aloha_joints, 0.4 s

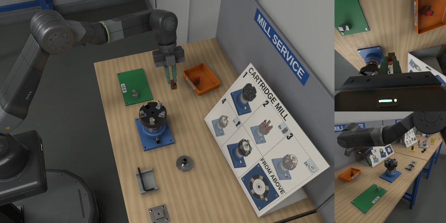R joints -15 55 43 -21 87 -67, 731 42 145, 1 -36 -93, 99 -9 4, 12. Torso joints 424. Camera 462 -712 1025, 19 56 -80, 95 -32 0
[-0.270, 0.957, 0.757, -0.358, 1.524, -1.164, 0.11, 0.424]

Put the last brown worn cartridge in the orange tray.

[-0.261, 1.091, 0.614, -0.379, 1.218, -1.848, 0.00, 0.424]
